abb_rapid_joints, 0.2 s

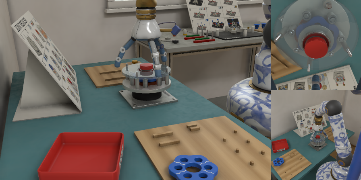R joints -9 18 -35 111 13 55 -62, 442 -149 105, 1 0 -100, 87 49 1, 142, tips 0 -94 139, 81 47 140, -81 47 140. Torso joints 461. Base. Camera 758 666 361, -30 -88 -36, -94 33 -3
MoveAbsJ [-8.6,18.1,-35.2,110.6,12.7,54.6,-61.9], vmax, fine, tool0;
g_MoveTo 142.1;
Set_thumb [0.0,-94.2,139.3];
Set_index [80.9,46.7,139.7];
Set_middle [-81.0,46.6,139.8];
Set_torso [461.2];
Set_base [0.0,0.0,0.0];

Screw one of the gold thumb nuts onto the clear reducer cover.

MoveAbsJ [-9.0,17.1,-35.4,109.4,11.8,56.5,-61.0], vmax, fine, tool0;
Set_thumb [0.0,-94.3,138.7];
Set_index [82.5,47.6,138.5];
Set_middle [-82.0,46.7,138.6];
